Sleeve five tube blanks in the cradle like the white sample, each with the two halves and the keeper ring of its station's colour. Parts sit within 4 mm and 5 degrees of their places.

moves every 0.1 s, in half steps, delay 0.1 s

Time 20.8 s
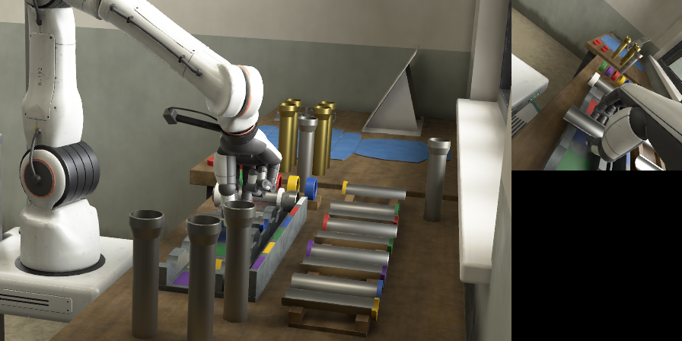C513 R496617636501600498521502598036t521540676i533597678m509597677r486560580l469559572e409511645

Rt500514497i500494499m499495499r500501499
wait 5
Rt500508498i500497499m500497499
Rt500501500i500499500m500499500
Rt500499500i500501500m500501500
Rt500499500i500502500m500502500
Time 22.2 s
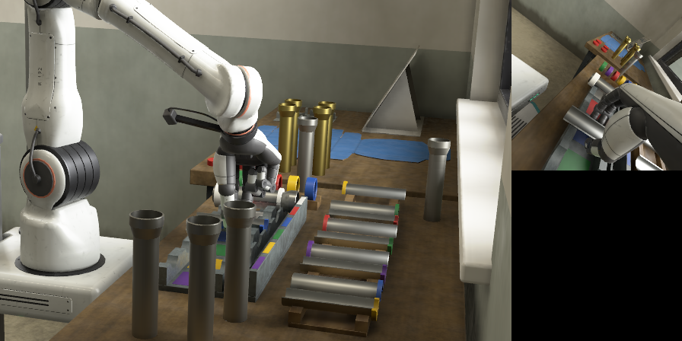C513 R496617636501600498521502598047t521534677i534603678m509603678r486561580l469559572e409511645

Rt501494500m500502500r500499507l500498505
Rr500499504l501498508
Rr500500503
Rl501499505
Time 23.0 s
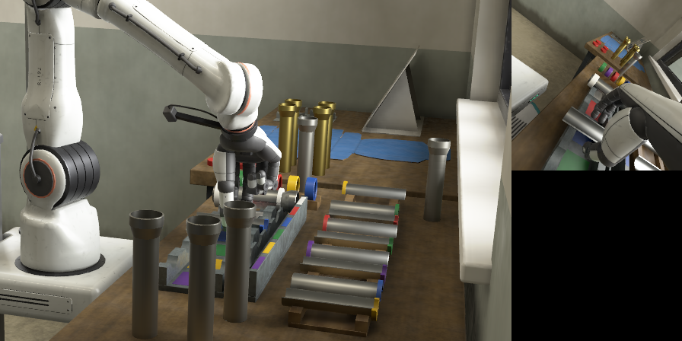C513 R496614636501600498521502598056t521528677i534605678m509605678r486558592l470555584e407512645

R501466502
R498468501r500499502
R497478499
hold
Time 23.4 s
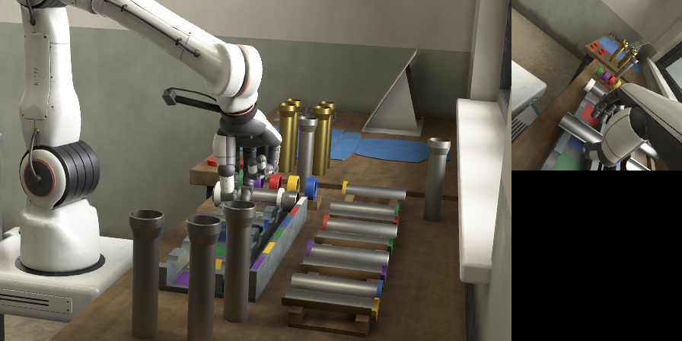C513 R496608636502600498521502598056t521528677i534605678m509605678r486557594l470555585e404512647

hold
hold
hold
R515498504
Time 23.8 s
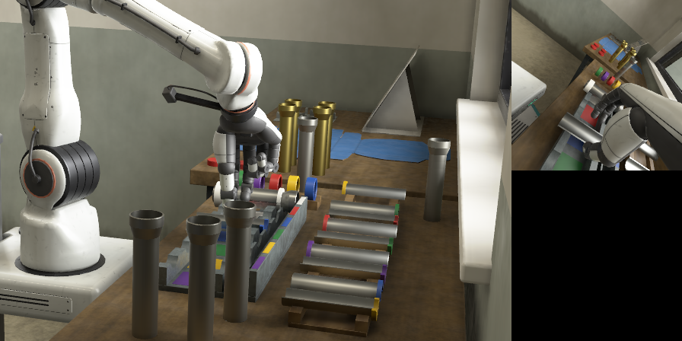C513 R496608636502600498521502598056t521528677i534605678m509605678r486557594l470555585e405512647

R533496509
R551496514
R561494518
R573496524
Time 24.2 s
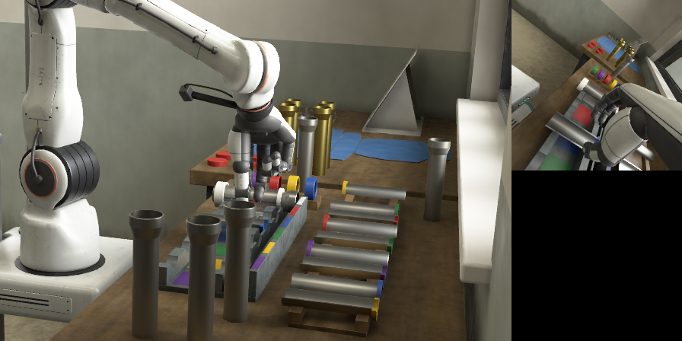C513 R506607639501600498521502598056t522528677i534605678m509605678r486557594l470555585e412511643

R578496526
R581496529501502497500
R582494530
R578496530
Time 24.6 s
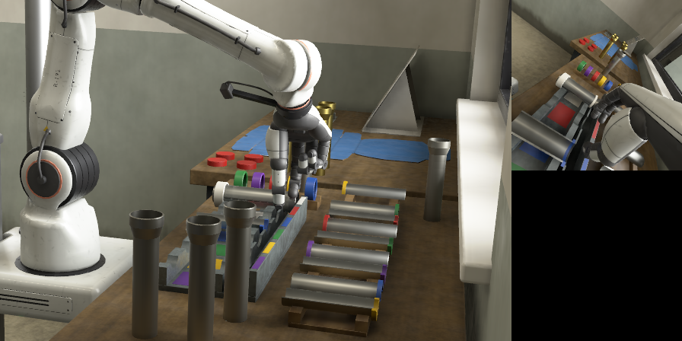C513 R524606646500600498522502598056t521528677i534605678m509605678r486557594l470555585e426513639

R574498527
R576496527
R579494528
R583494528
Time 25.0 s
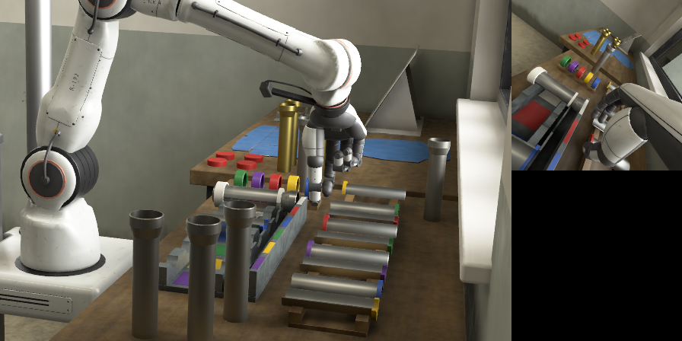C513 R541606652500600497522503598056t522528677i534605678m509605678r486557594l470555585e440516637

R585494527
R580504525
R568518524
R542542516
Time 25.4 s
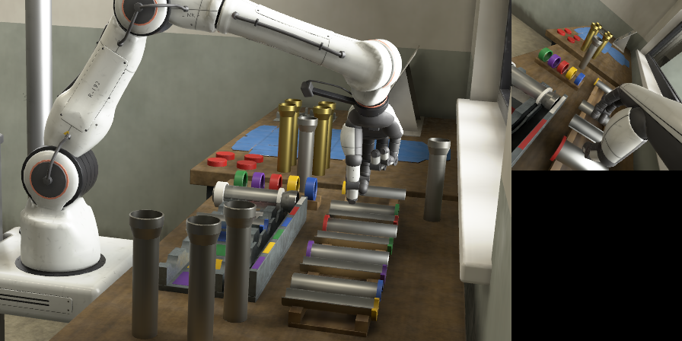C513 R559607658500600497522503598056t522528677i534605678m509605678r486557594l470555585e455523637

R517556508
R503552501
R501538497
R498518496
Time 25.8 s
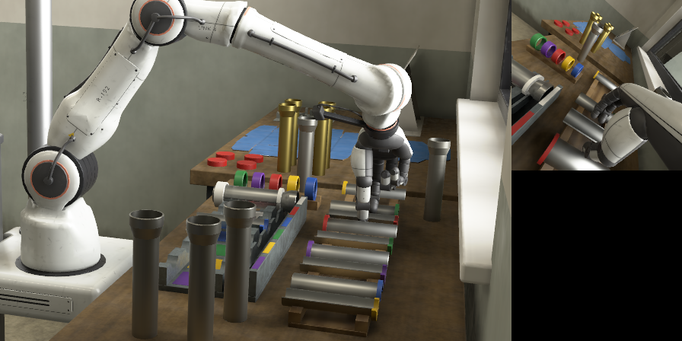C513 R561618659501600498522502598055t522529677i534605678m509605678r486557594l470555585e459525637

hold
hold
R497502499498500501500
hold
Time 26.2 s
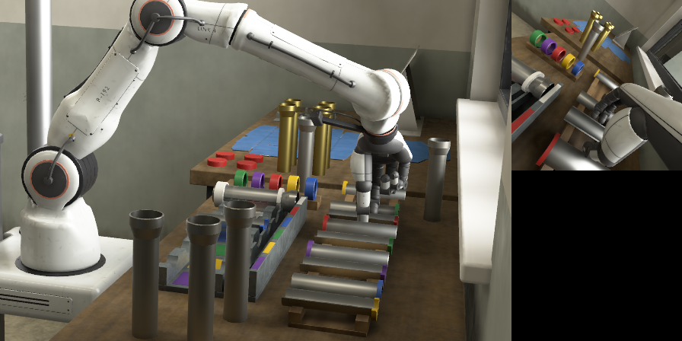C513 R561619659501600498522501597054t522529677i534605678m509604677r486557594l470555585e459525637

hold
Rt500503500i500497500m500499501
Rt500505500i500494500m500496501
Rt500505500m500496500
Rt500505500i500494500m500495500
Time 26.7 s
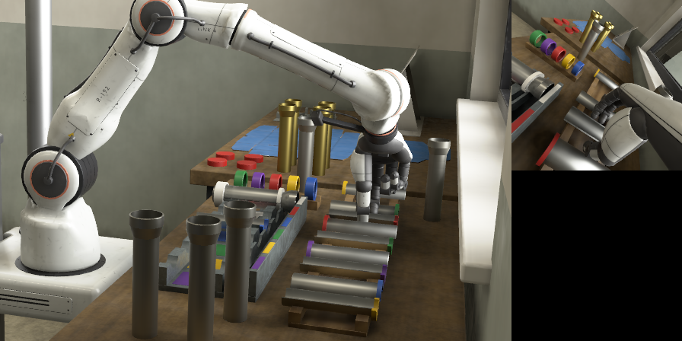C513 R561619659501600498522501597047t522532677i534600678m509601678r486557594l470555585e459525637

Rt500505500i500494500m500495500
Rt500505500i500499500m501500500
Rt499505500m500501500
R498498496t499501499i500497499m500499499
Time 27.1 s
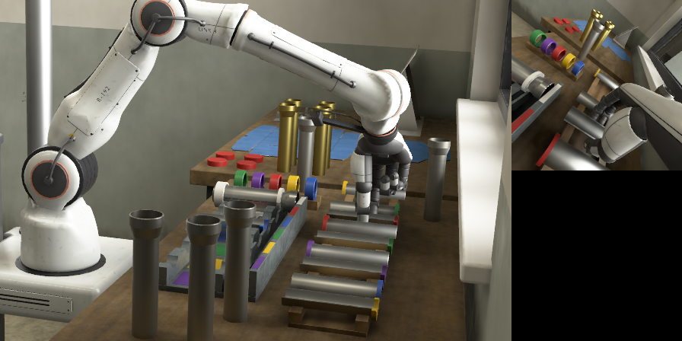C513 R561619659501600498522502597039t522538677i534598678m509598678r486557594l470555585e459525637

Rt500505499i499493499m500495499r500500498l501500499
Rt501510497i499490498m500492498r500500496l501501496
Rt501514497i499490498m500491498r500500496
Rr500500496l501501496
Rr500500496l501501497
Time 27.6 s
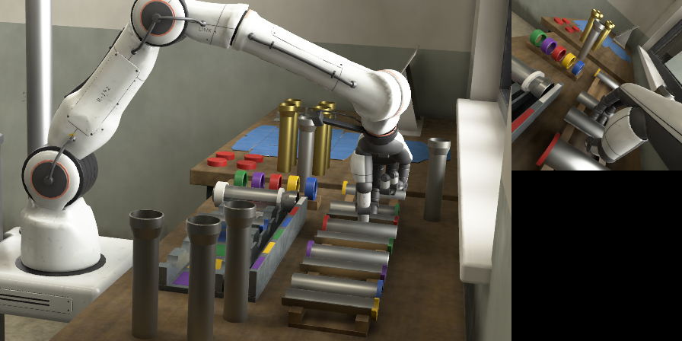C513 R561619659501600498522502598036t521539676i534596678m509596678r486557590l470556581e459525637

Rr499500496l500501497
Rr499501496l500500497
R497496497r500501496l500500497
R497482499t502513497r500501496l500501497
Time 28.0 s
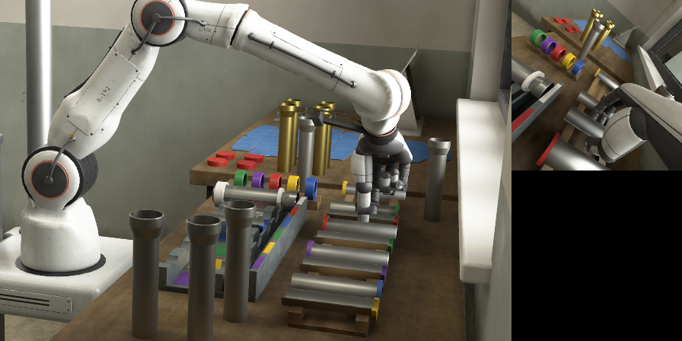C513 R561619659501600498522502597036t521539677i534596678m509596678r486558585l470557577e459525637

R499466498
R498446501r499501497l500501497
R489436501
R467442500r500502498l500501498
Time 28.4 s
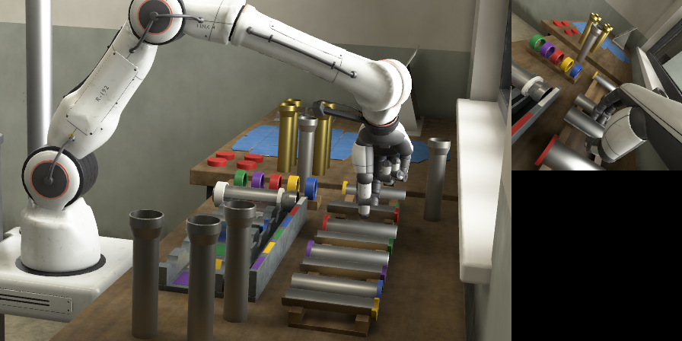C513 R561611659501600497522502597036t522539677i534595678m509596678r486558581l469559573e457523637

R441456496
R422472494502500499500
R413486494
R412498495
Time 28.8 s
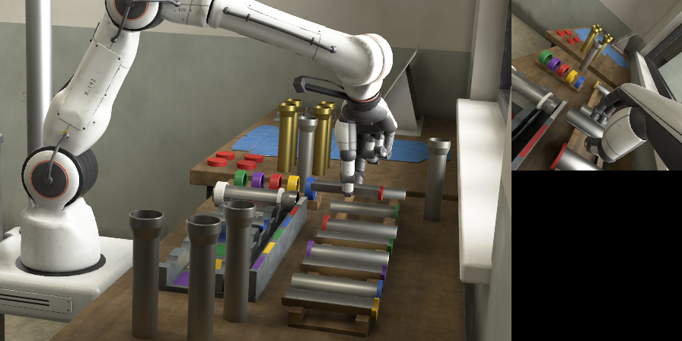C513 R548603658502600498522501597036t522539677i534595678m509596678r486560579l469560572e441516638

R411500497
R414500496
R416498495
R418498494
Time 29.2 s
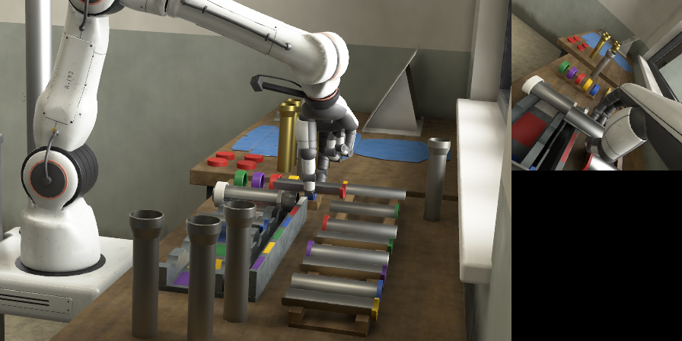C513 R529603657503600498522501597036t522539677i534595678m509596678r486560579l469560572e424512641

R415500493
R409498494
R409498494
R422508494
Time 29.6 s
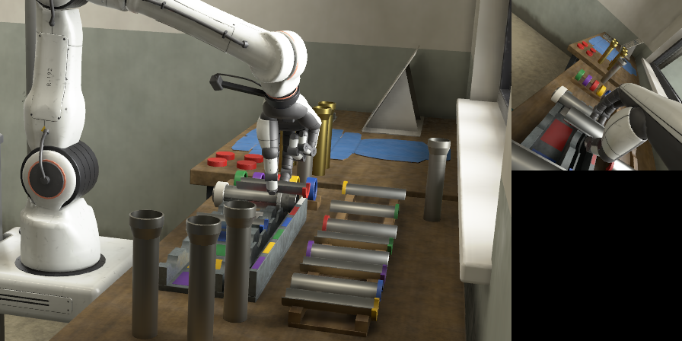C513 R511603656503600498522501597036t522539677i534595678m509596678r486560579l469560572e407512644

R442522494
R468530497
R490530498
R499520498
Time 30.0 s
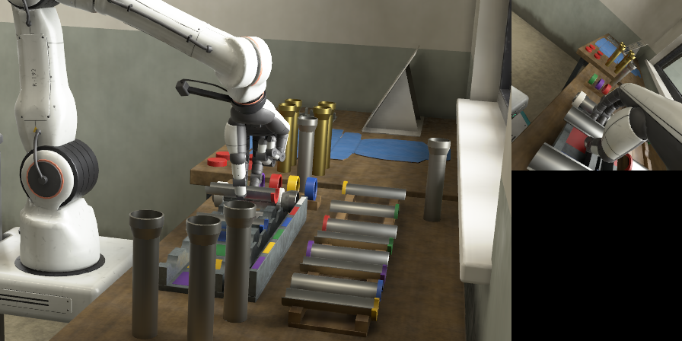C513 R500608655502600498522501597036t522539677i534595678m509596678r486560579l469560572e402512646

hold
hold
hold
R497500499
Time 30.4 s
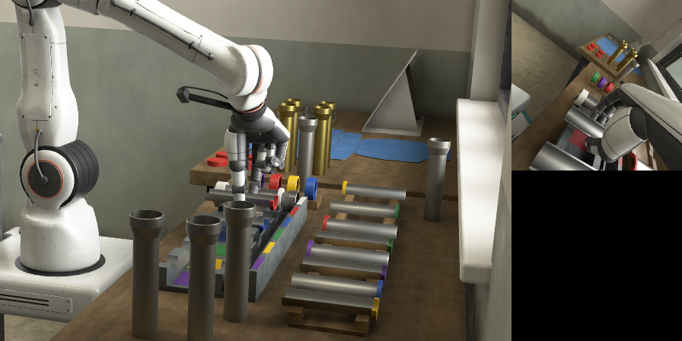C513 R500610655501600498522501598036t522539677i534595678m509596678r486560579l469560572e402512646

R497504499500498500500
R498506501
R496508502
R497510499
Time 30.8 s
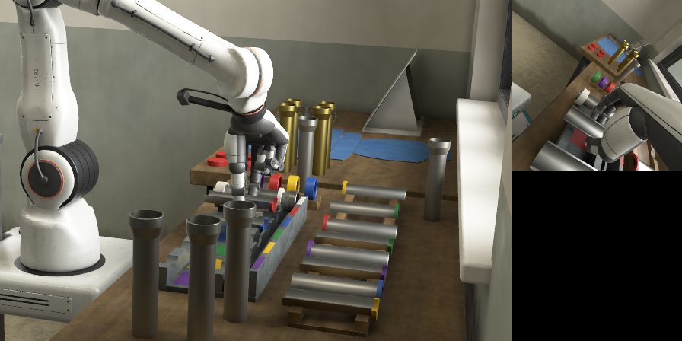C513 R500612655501600498521501598036t522539677i534595678m509596678r486560579l469560572e403512645

R499510498
R499508498
R500508500
R500510500
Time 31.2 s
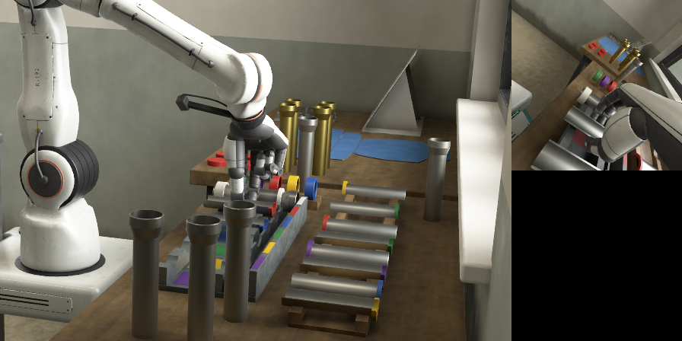C513 R500614655501600498521501598036t522539677i534595678m509596678r486560579l469560572e404512645

R500510500
R499510498
R499510498
R498506501
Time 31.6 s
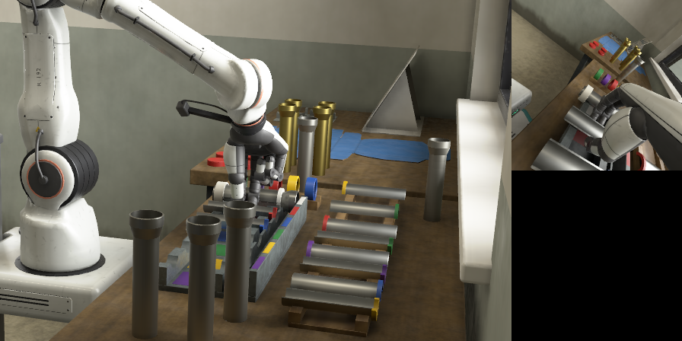C513 R500617655501600498521501598035t522539677i534596678m509596678r486560579l469560572e405512645

R498502501
R499498498
R499498498
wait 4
Rt501509498i499495499m499496499r500501500
R498500501t500502500i500499500m500499500r500501500
Rt500499500i500501500m500501500r500499500
Rt500499500i500501500m500502500r500499500
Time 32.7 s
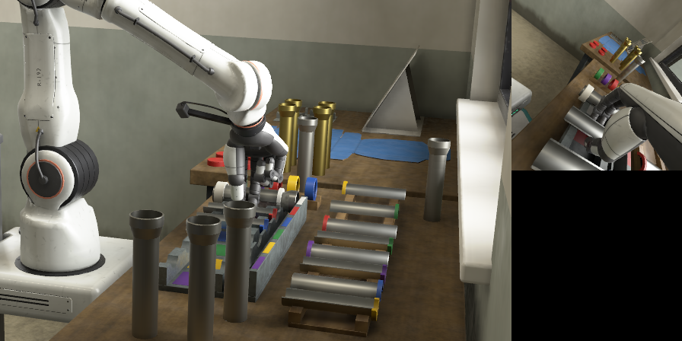C513 R500617655502600498521501598038t522537677i534596678m509596678r486560579l469560572e405512645

R499500498t500499500i500502500m500503500
Rt500498500i500503500m500504500
Rt500496500i500504500m500506500r500499503l500499502
Rm500506500r500498508l501497507
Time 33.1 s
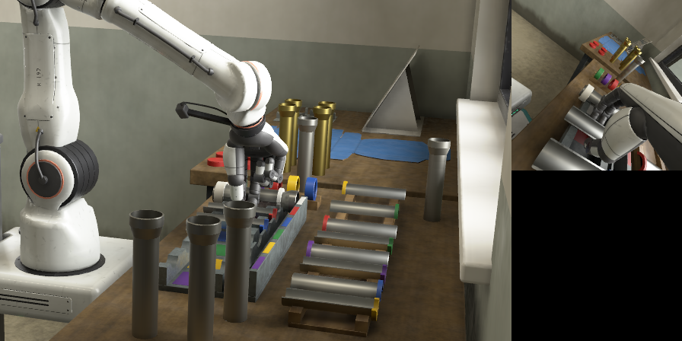C513 R500617655502600498521501598043t522535677i534600678m509597678r486559580l469559572e405512645

Ri499501500m500506500r499499507l501498505
Rm500506501r499499504l501497505
Rm500507501r500500503l501498504
Rr500500503l501498504
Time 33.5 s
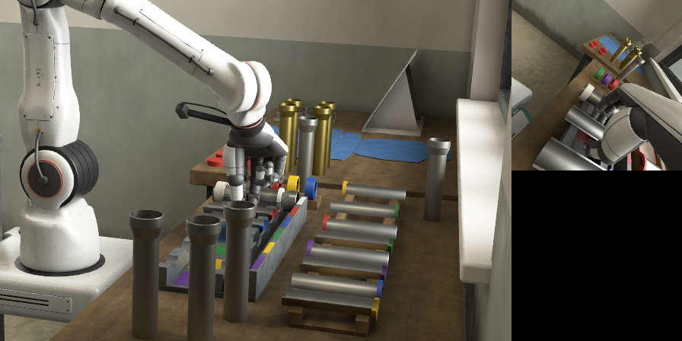C513 R500617655502600499521501598046t522533677i533601678m509598677r486557588l470555580e405512645

R499496503m500507501r500500503l501500503
R499488503m500508501r500500503l500500502
R499478503r500500503l500501502
R497466503498500501500r500500503
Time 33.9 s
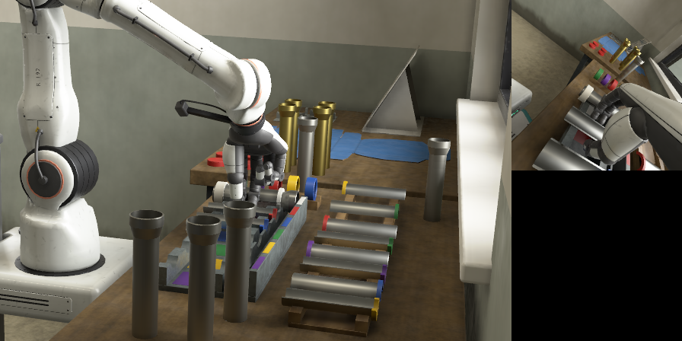C513 R500615655502600499522501598048t522533677i533601678m509603678r486557592l470555583e404512645

R496462502m500504501l500501501
R498466501m500497500
R497476499m500495500
Rm500495500
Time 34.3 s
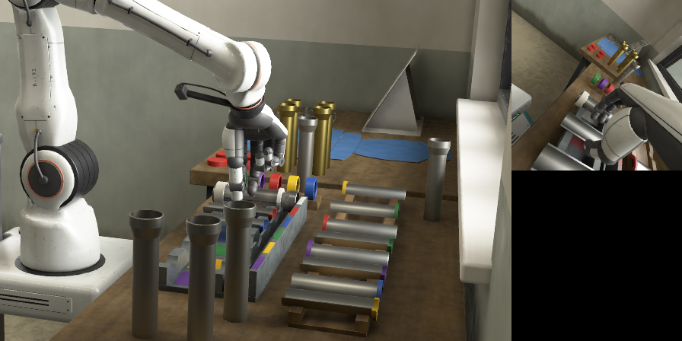C513 R499608656501600498521502598048t522533677i533601678m509603678r486557594l470556584e400512646

hold
hold
hold
R511496491t499497500i500503500m500503500
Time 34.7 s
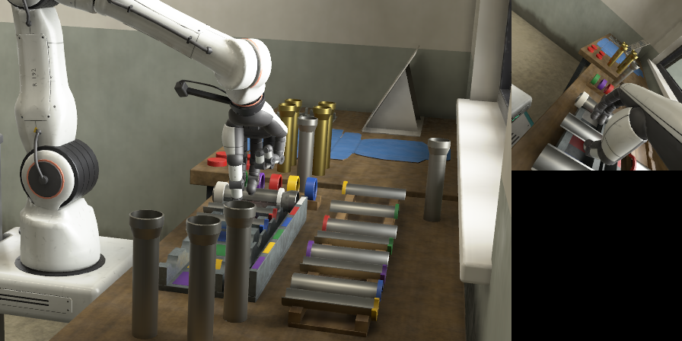C513 R499608656501600498521502598047t522533677i533601678m509601678r486557594l470556584e401512646

R525496482t499495500i500504500m500505500
R540496473
R551496468t500498500
R561498461
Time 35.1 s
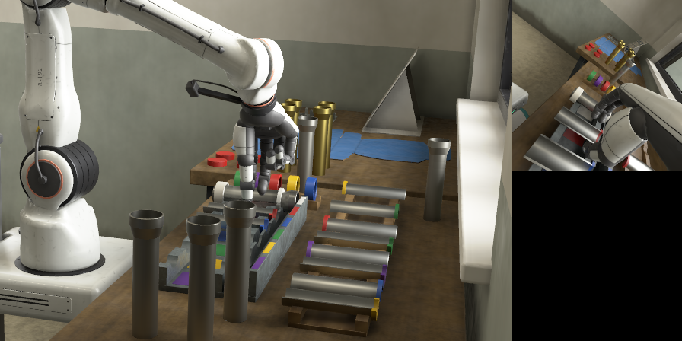C513 R507607650501600498521502598056t521528677i533605678m509606678r486557594l470556584e410511644

R567500458
R568498456
R564496457
R565494455
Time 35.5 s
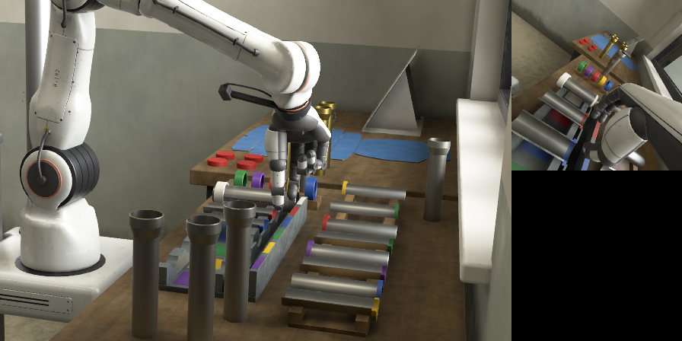C513 R522606641500600498521502598056t521528677i533605678m509606678r486557594l470556584e426513638

R569494453
R568496456
R568496456
R565496455
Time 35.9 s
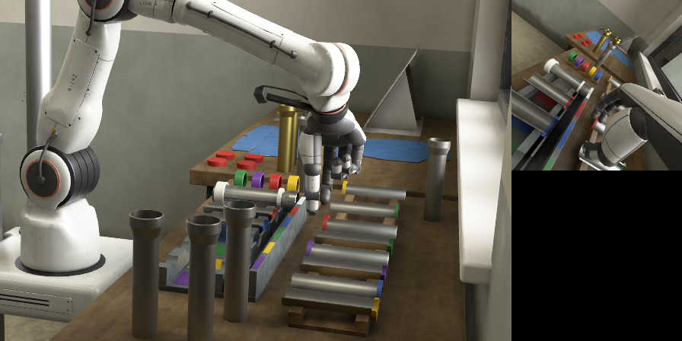C513 R537606631500600498521502598056t521528677i533605678m509606678r486557594l470556584e441517632

R563498455
R560508459
R555522466
R534540482
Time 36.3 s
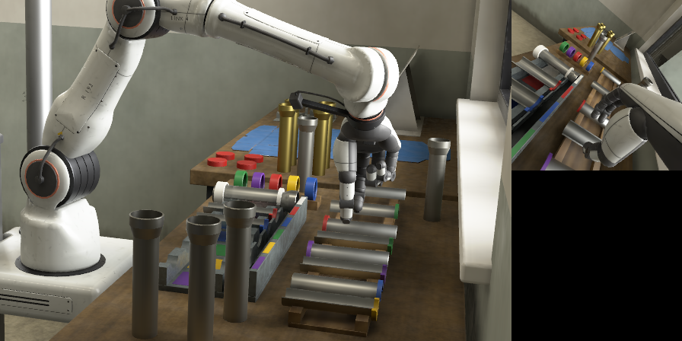C513 R551608622500600498521502598056t521528677i533605678m509606678r486557594l470556584e454524626

R511552495
R499546503
R497536503
R496518502
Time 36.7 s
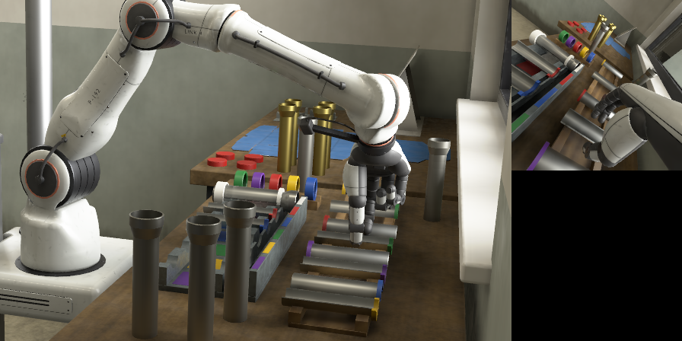C513 R553618622500600498521502598056t521528677i533605678m509606678r486557594l470556584e458526625

hold
hold
hold
hold
hold
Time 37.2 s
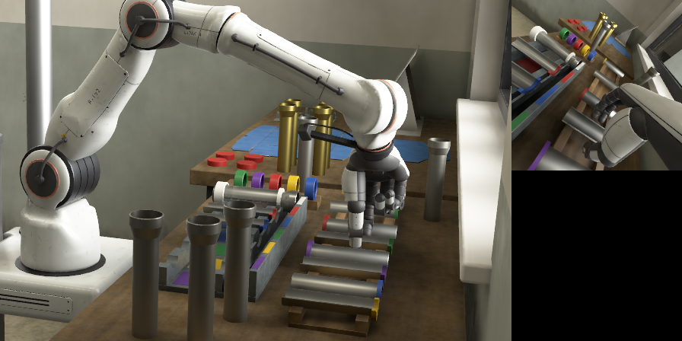C513 R553619622501600498522502598056t521528677i533605678m509606678r486557594l470556584e457526625

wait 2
R495500498t500506500i500494500m500494500
R494500496
R494500496t500506500i500493500m500494500
Rt500505500i500493500m500494500
Rt500505500i500493500m500494500
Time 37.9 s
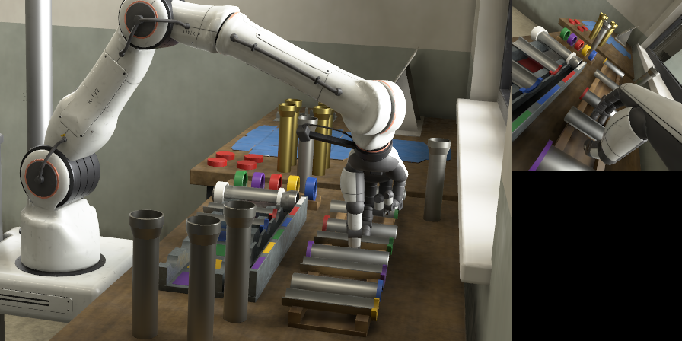C513 R552619621501600498522502598042t521535677i533598679m509599678r486557594l470556584e457526625

Rt500505499i500498499m500494499
Rt500502499i500496499m500498499
Rt500508498i499494498m500496498r500500497l501500498
Rt501514497i499491498m500493497r500500496l501501496
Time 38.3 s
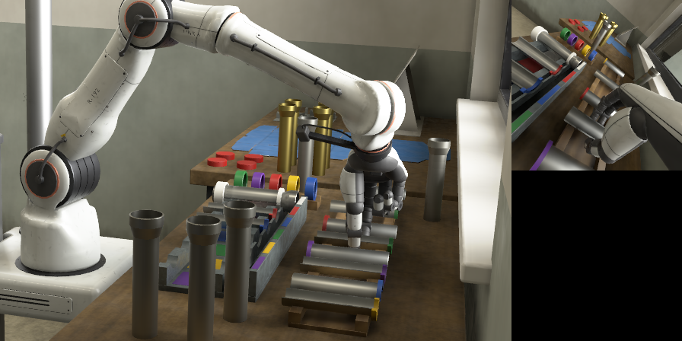C513 R552619621501600498522502598037t521537677i534595678m509595678r486557593l470556584e457526625

Rt501516497i499490498r500500496
Rm499493498r500500496l501501496
Rr500500496l500501497
R497496499r500501496l500501497
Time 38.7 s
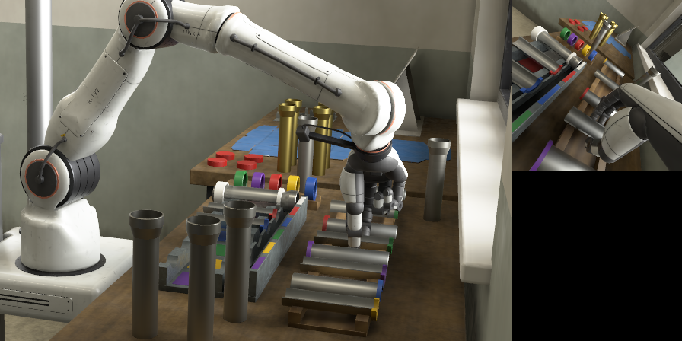C513 R552619621501600498522502598035t521538677i534594678m509595678r486557588l470557578e457526625

R498484501t501514496r500501496l500501497
R498468501
R496446500r500501496l500501497
R488434499
